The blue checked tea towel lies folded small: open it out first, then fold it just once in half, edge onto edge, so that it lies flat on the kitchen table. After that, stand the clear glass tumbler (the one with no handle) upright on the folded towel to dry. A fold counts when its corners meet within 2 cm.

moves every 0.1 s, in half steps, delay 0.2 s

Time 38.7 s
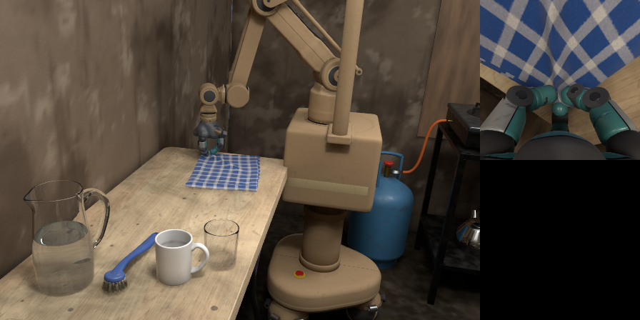C521 R474644650500600500401500486009t500483616i512507615m487507615e520509658

Rt500498501i503502502m497502502
R500500500t500498502
Rm498501501
R500498500t500502499i497498498m503498498
R500494500t500508495i489493492m511493492
R500494500t500513490i482490483m518490484
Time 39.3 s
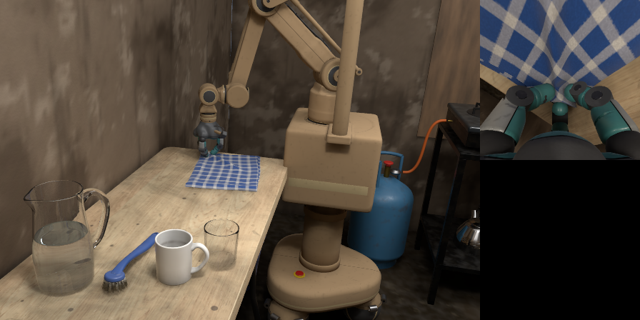C521 R474644650500600500401500486017t500481618i516509618m483510618e519509658

Rt500512491i484491484m516491485
R501496499i486492487
R506492494
R510486490
R513480487
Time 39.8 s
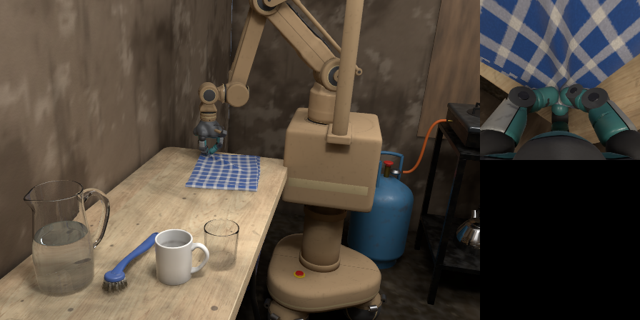C521 R474643650500600500401500486005t500487615i510506615m489507614e521508657

R515476481
R518472479
R519470477
R518472479
R512480484
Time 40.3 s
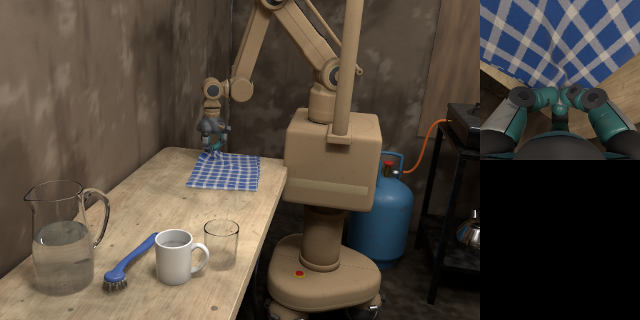C521 R478637645500600500401500486005t500487615i510506615m489507614e525503656

R507490493
hold
hold
hold
R493478490500494500500
R487454479500486500500
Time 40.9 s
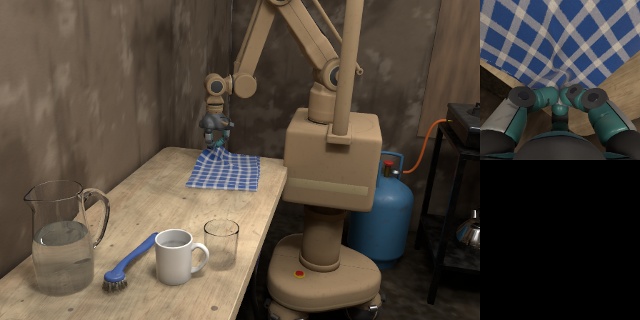C521 R480634643500600500401500486005t500487615i510506615m489507614e530500655

R484438471500480500500
R481436468499478501500
R480436469499480501500
R481442473500482500500
R490464485
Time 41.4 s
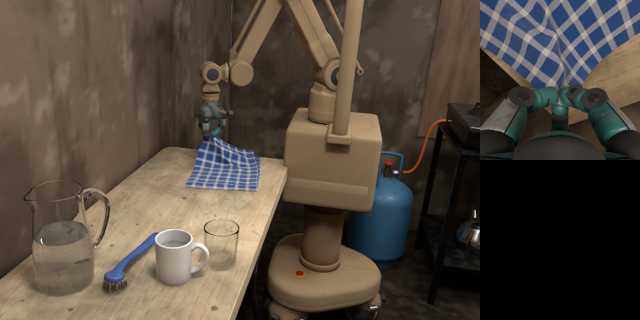C521 R475619636500600500405500470005t500487615i510506615m489507614e540493655

R497488494499496501500
R500498500
hold
R499498499
R495484482501494501500
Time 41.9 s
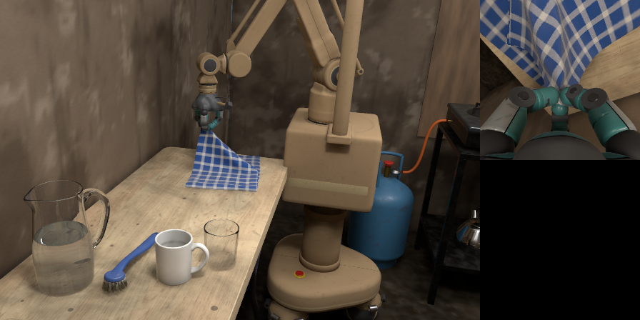C521 R474615634500600499406500465005t500487615i510506615m489507614e543491655

R492464462500486503500
R489446442497480503500
R486436434497476503500
R485434430497474503500
R485436427497476503500
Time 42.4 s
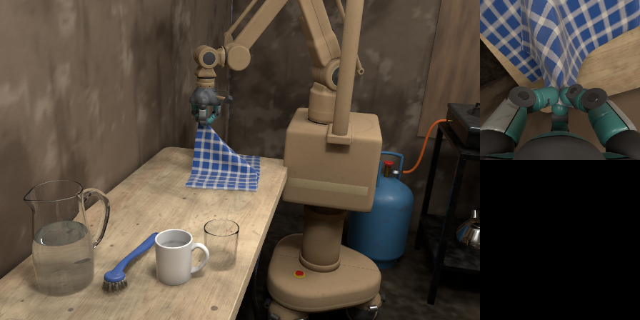C521 R472607625499600499410498456005t500487615i510506615m489507614e547489654

R486444420497476503500
R489452414496474504500
R492464408496474504500
R493472407496474504500
R493478404497474503500
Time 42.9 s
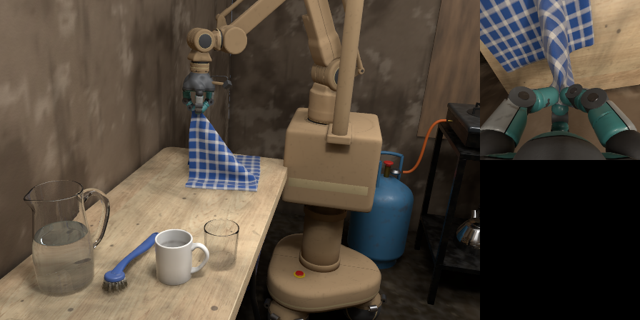C521 R468591602496600496425495435005t500487615i510506615m489507614e552488649

R493482404497474503500
R494488402496474504500
R494498402497476506500
R494508402497476506500
R493518404497474506500
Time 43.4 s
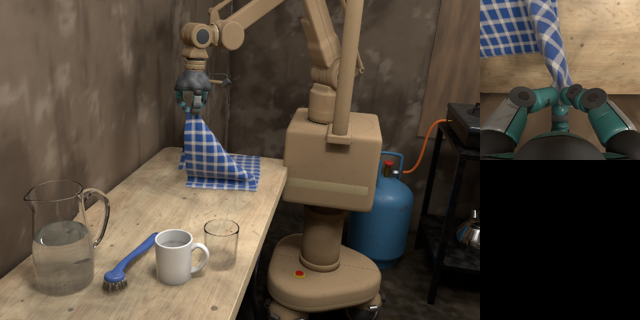C521 R466587576494600493442491419004t500487615i510506615m489507614e548492639

R494522405497474506500
R493522404499474504500
R493528407499476504500
R494538411497476506500
R496548415497474506500
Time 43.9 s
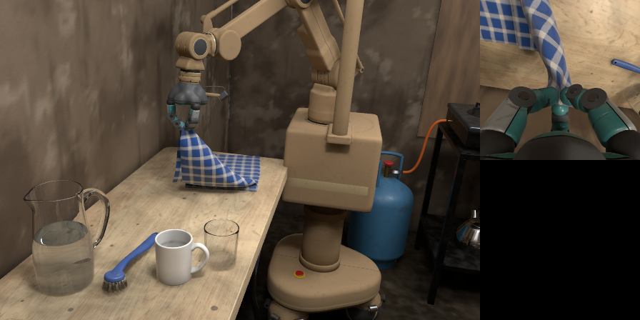C521 R464593551492599491462489408004t500487615i510506615m489506614e541503626

R496552418497474506500
R495556422497476506500
R496558424497476506500
R495564428499476504500
R496570432500474506500
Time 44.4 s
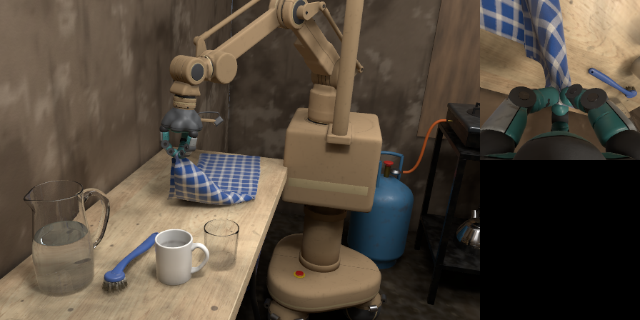C521 R463607530490599487484486402004t500487614i510506615m489506614e536519612

R496576438499474507500
R496576443499476507500
R496570452499480504500
R498562462499484504500
R500552472499488504500
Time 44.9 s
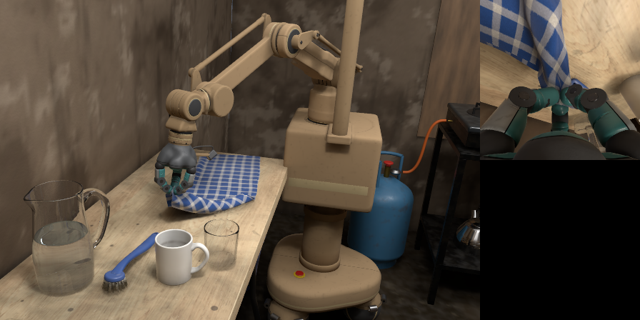C521 R462625515488598485505486401004t500487614i510506615m489506614e533536603

R500548477499492501500
R500544480499494501500
R500540483499494501500
R500524489
hold
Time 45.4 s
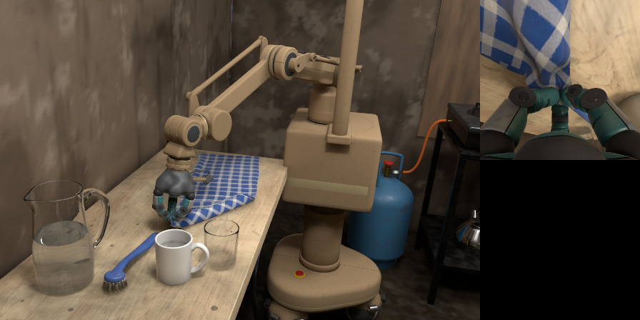C521 R461639508487598484514485402004t500487614i510506615m489506614e531552598

R500500500
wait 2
Rt500507494m512493488
R500496500t500498499i496498495m503498496
Rt500482504i514508503m486508503
R500496500t500474505i524514504m477514505
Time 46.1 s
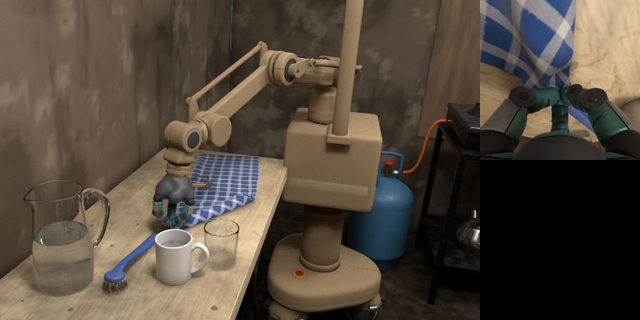C521 R461641507487598483515485402004t500487614i510506615m489506614e531556597

R501496501i525514504m475514505
R501496501t500483502i520511503
R500496500i511506502
R500496500i505503501
R500492500501498501500m498501500
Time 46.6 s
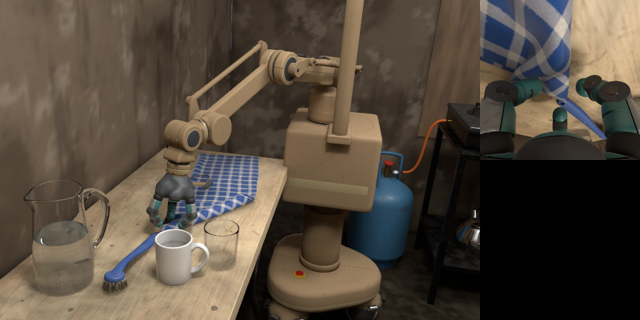C521 R461640507487598483515485402054t500462619i532518619m467519619e531555597

R501486501
R503468503503494500500
R502452507504490499500
R500446517506484497500
R499452530507478498500
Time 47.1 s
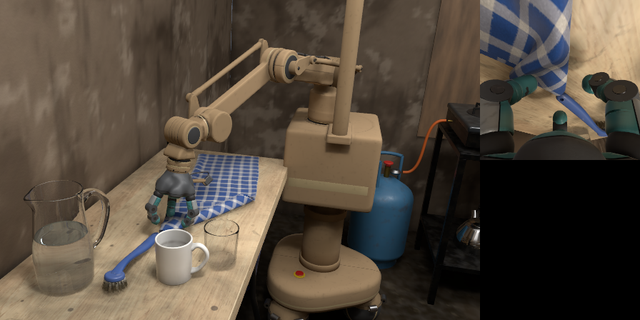C521 R461636507488598484518487403064t500457619i536521620m463521619e531552598

R497468550507474498500
R494482567508470497500
R491490575510468496500
R491494575513466496500
R493494576513466496500
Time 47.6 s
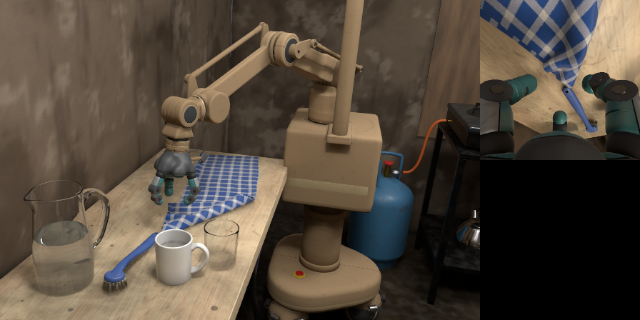C521 R460627519493599488539492408064t500457619i536521620m463521619e530538604

R493494576510468496500
R491494575510468496500
R493494571510470496500
R495494557508476497500
R496496541507484498500
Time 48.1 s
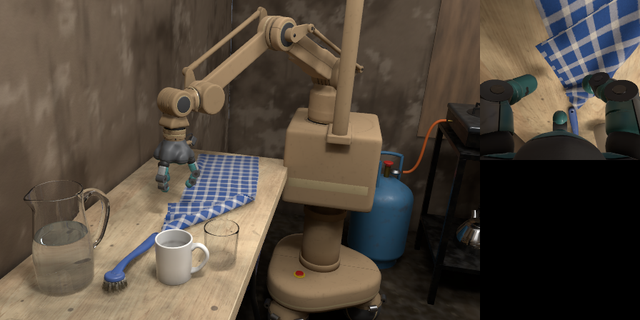C521 R459626537498600495562497422064t500457619i536521620m463521619e529531610

R497498520504490499500
R499500507
hold
hold
R506526494500498500500
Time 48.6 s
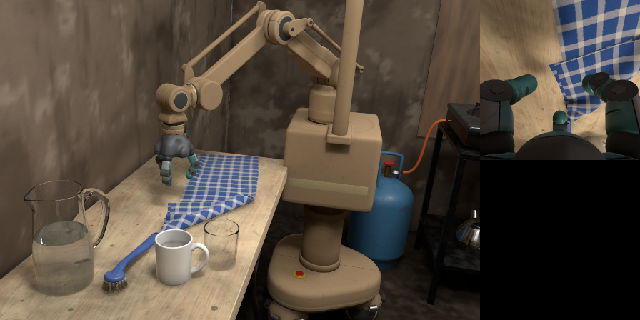C521 R458625546500600500573500431064t500457619i536521620m463521619e528527613

R510554490500494500500
R511566489500492500500
R510562493500494500500
R507554496
R503544497
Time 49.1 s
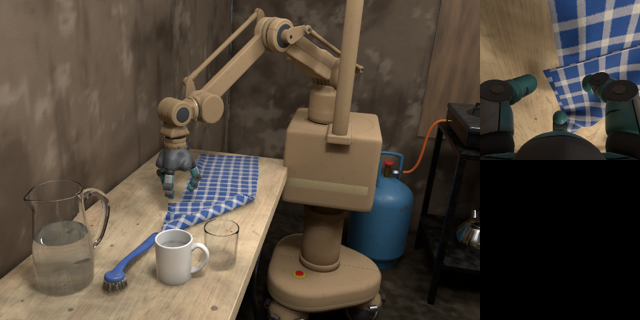C521 R459636544500600500575500434064t500457619i536521620m463521619e527533610

R500524500
hold
hold
hold
hold
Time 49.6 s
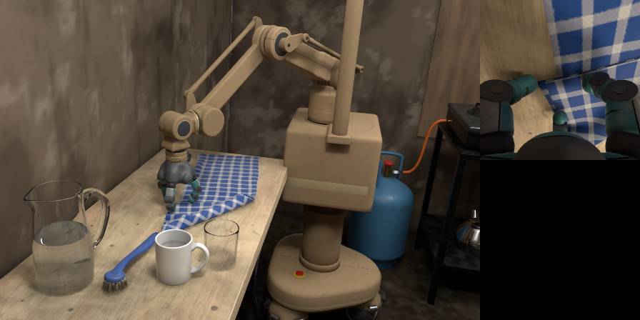C521 R460643543501600500576500435064t500457619i536521620m463521619e525538608

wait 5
R500502500
R500504500
R501504501
R501504501
R500504500
R500506500
R500506500
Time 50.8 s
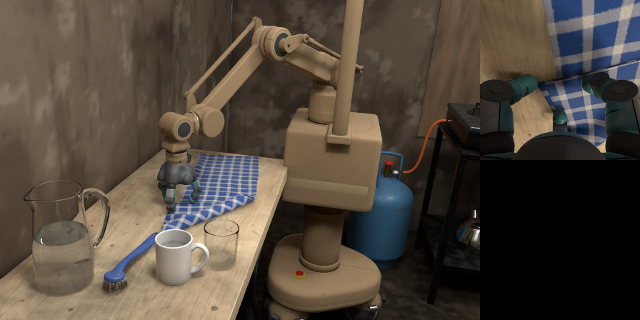C521 R460644543501600500576500435064t500457619i536521619m463521619e525539608

R500500500i501501500
hold
R500500500m500500501
Ri501501501
hold
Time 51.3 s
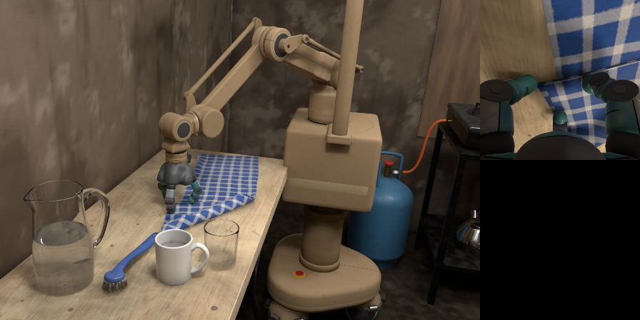C521 R460644543501600500576499435064t500457619i536521619m463521620e525539608

hold
R501500499m501499500
Rt500504500i497498500m504498500
R503502497t500507500i494497500m507496500
R504502499t500510500i491495500m509495500
R504500499t500511500i490494500m511494500
R503500497t500512500i490494500m511493499
R503502497t500511500i489494500
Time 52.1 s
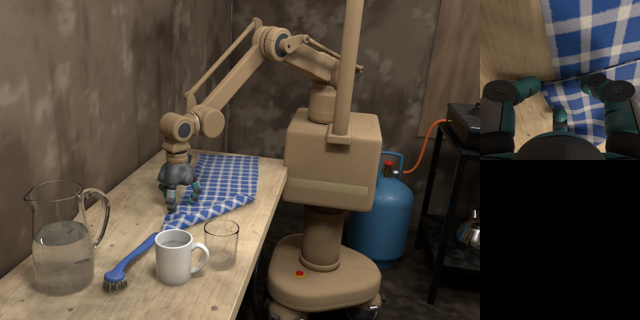C521 R460644543501600500576499435054t500463620i533519620m468519620e525539608

R503502497t500505500i495497500
Rt500504500i495497500m504497500
R500502497t500504498i495497497m505497498
R503502497t500510494i487492491m513493491
R503502497t500515490i481489485m518490485
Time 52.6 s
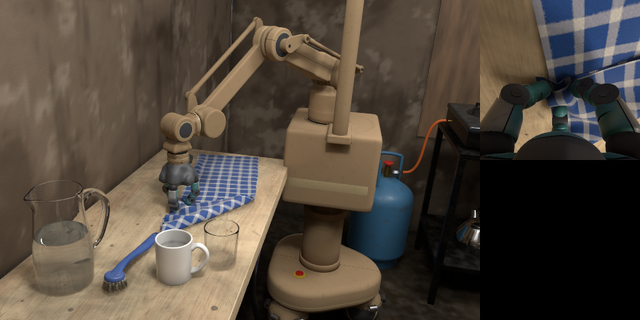C521 R461644542501600500576499435029t500476620i522513620m479512620e526539608

Rt500510494i487492490m513493490
R503498500t500505498i494497496m506497496
R504498499t500501500i498499499m502499499
Rt500500501i499499500m501499500
R501498499t500499501i500500501m500500501
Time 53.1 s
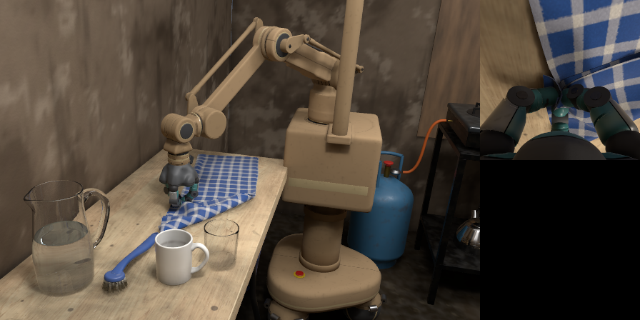C521 R462645542501600500576500435005t500486614i511506613m490506613e526539607

Rt500498502i502501502m498501502
Rt500497502i503502503m497502503
Rt500497502i504502503m496502503
Rt500499501i502501502m498501502
R500496500t500505498i494497496m506497496
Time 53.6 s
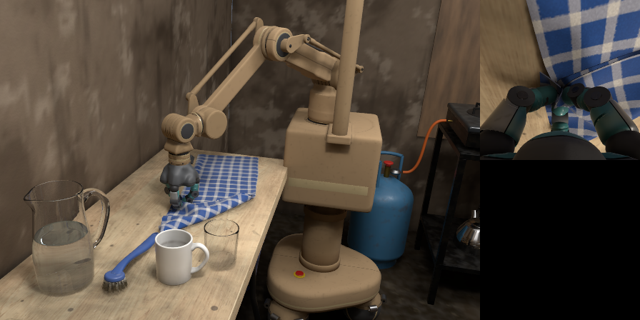C521 R462644541501600500576500435010t500484616i513508615m487507615e526539607

R500492500t500511492i487492488m513492488
R501492501t500513491i485491485m515491485
R501494501i488493488m512493488
R503494497
R507490493
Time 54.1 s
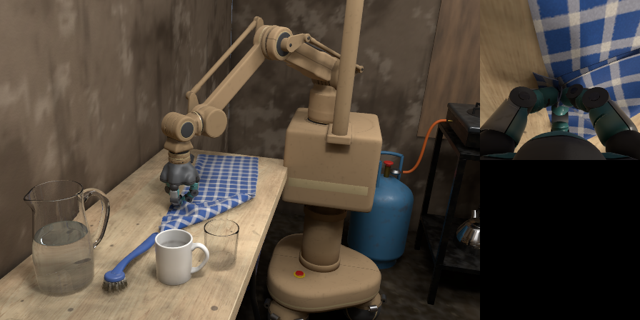C521 R462643542501600500576500435003t500488615i510506613m490506613e526538607

R513484490
R518478487
R521472484
R524470481
R522472483
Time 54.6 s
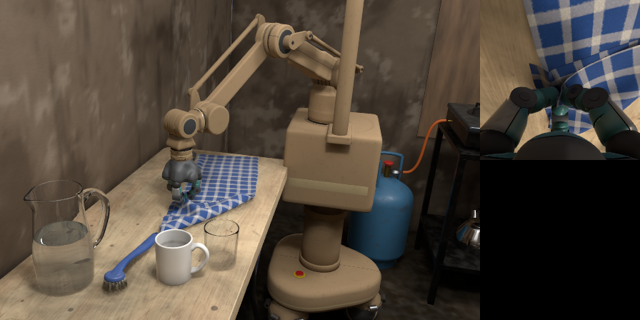C521 R465639539500600500576500435003t500488615i510506614m490506613e529535607

R518474484
R513482490
hold
hold
hold
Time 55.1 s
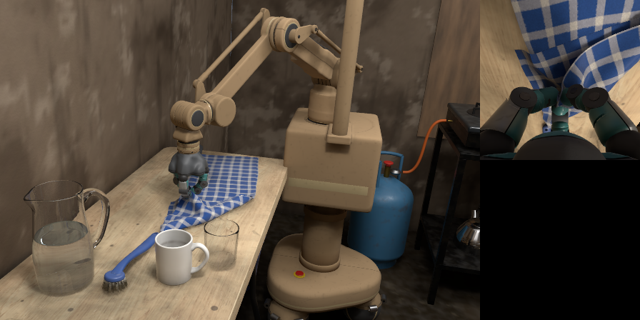C521 R469634535500600500576500435003t500488615i510506614m490506613e532532606

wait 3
R501496499
R508476491500502500500
R518452481500504500500
R532444467500506503500
R545450454500506503500
R557468444500506500500
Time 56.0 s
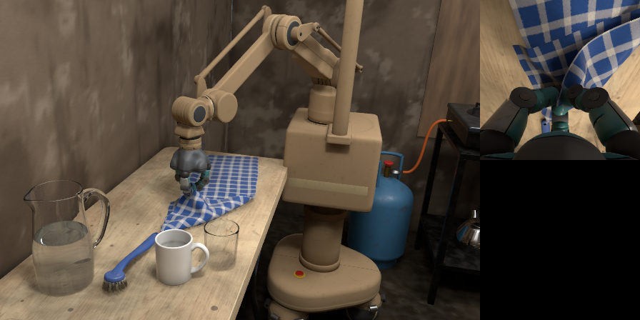C521 R472627533500600500574500433003t500488615i510506614m490506614e535528606

R563488441500508500500
R566506438500508500500
R564520440500506500500
R563534444499506499500
R556546448499508499500
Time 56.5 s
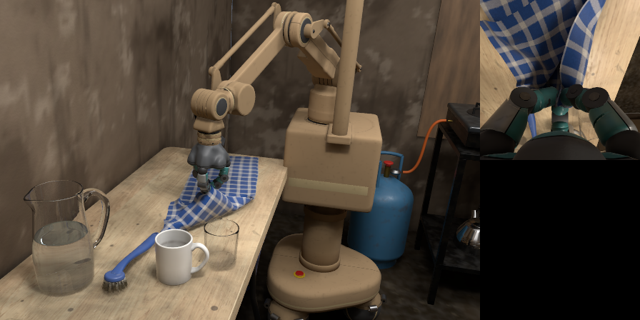C521 R485623519499600500570501429003t500488615i510506614m490506614e541528601

R550554454500506500500
R543558461500504500500
R535548470
R524534478
R513518487
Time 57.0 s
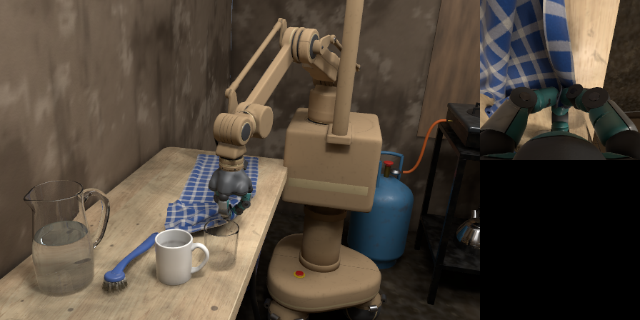C521 R499635506500600501566501425003t500488615i510506614m490506614e546539593

hold
hold
hold
R501498501500502500500
hold
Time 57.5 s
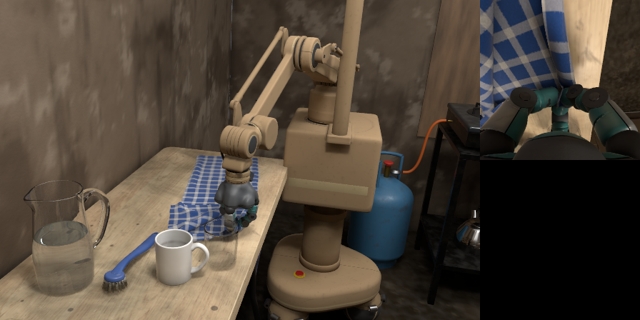C521 R502640503500600500566500425003t500488615i510506614m490506614e547544590

hold
Rt500504496i493496493m508496493
Rt500495501i502501501m498501501
Rt500488504i510506505m489506505
Rt500487505i512507506m487507506
Ri512507506m487507506
Rt500496502i506504503m494504503
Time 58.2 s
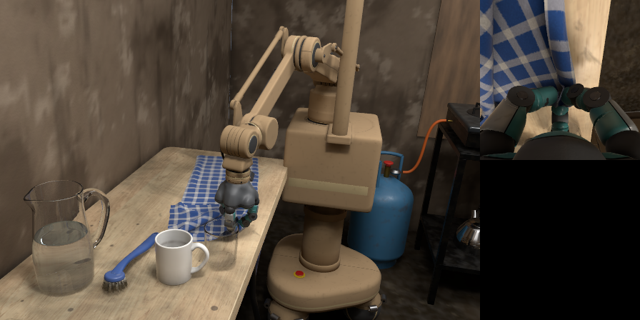C521 R503640503500600500566500424014t500481617i514508616m486508616e547544590

hold
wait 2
R500500500
hold
R501502499
R506506497
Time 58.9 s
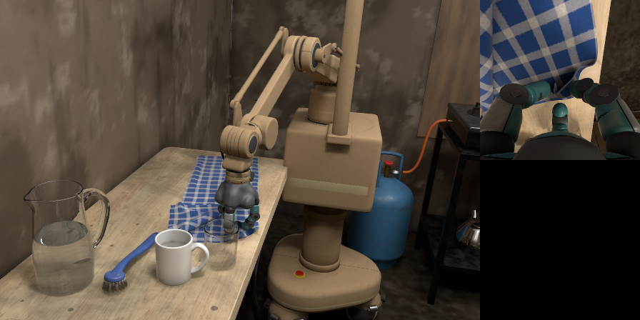C521 R503640503500600500566500424031t500475620i522513620m478513620e547544590

R507510496
R508514494
R510514493
R517512488
R521506487
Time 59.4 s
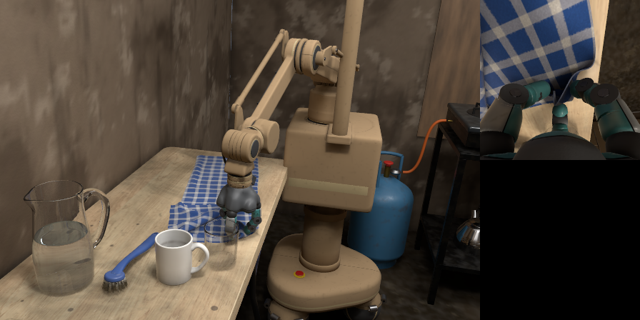C521 R504642502500600500566500424031t500475620i522513620m478513620e547546590

R522500486
R518492487
R513478490
R508462494
R503446500
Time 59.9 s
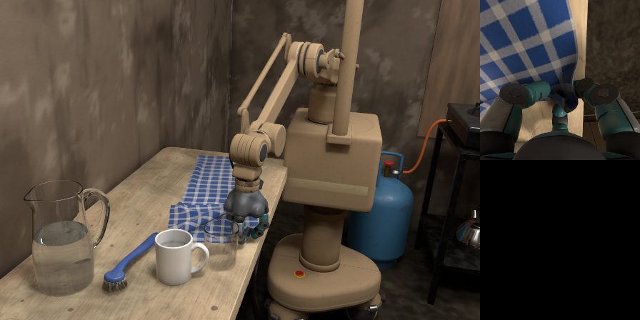C521 R509642498500600500566501424031t500475620i522513620m478513620e550547588

R496438504
R487440510
R485448513
R489468509
hold
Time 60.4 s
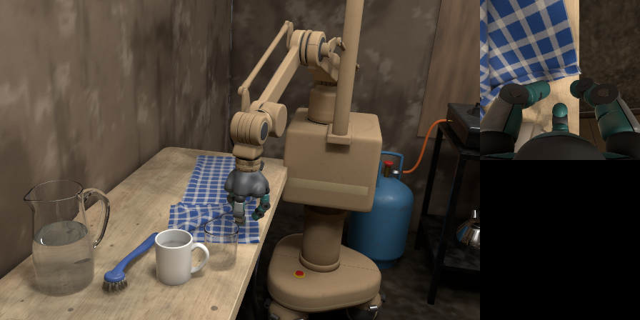C521 R507628499500600500566500424031t500475620i522513620m478513620e550538591

hold
hold
R496500530500502500500t500498500i501501500m499501500
R490500560500504500500t500495500i504502500m496502500
R483500581499506501500t500492500i507504500m493504500
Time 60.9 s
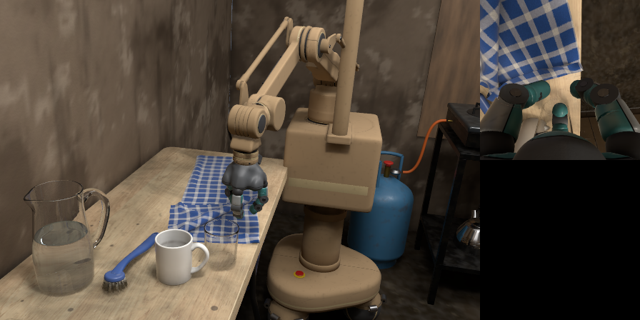C521 R507626501500600500565500424031t500474620i523513620m477513620e550535592

R483500584500506500500t500490500i509505500m491505500
R483502587501506499500t500488500i511506500m489506500
R482502588501508499500t500488500i511506500m489506500
R482502588501508501500t500488500i511507500m489507500
R483500587501506501500t500488500i511507500m489507500
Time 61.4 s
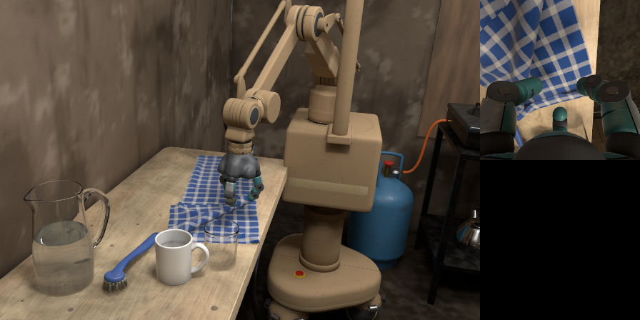C521 R503627521500600500561500421053t500462620i532518620m468518620e548523600

R484500588501506499500t500488500i511507500m489507500
R482502588501508499500t500488500i511507500m489507500
R482502588500508500500t500488500i512507500m488507500
R483502587501506501500t500488500i512507500m488507500
R483500589503506500500t500489499i511506499m489506499
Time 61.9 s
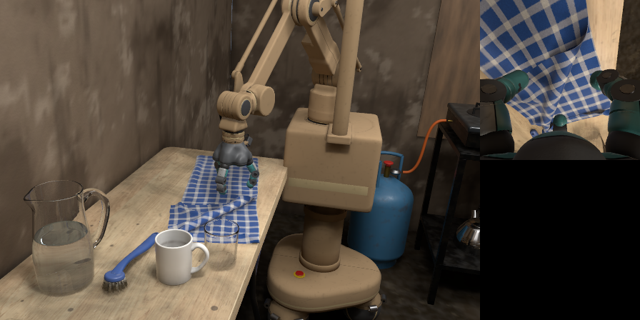C521 R498628544500600500556500417088t500445620i547527620m453527620e546512610

R483502587501508499500
R483502587500508500500
R483502587501506501500t500498500i502501500m498501500
R482502588503506500500
R481504585501508499500
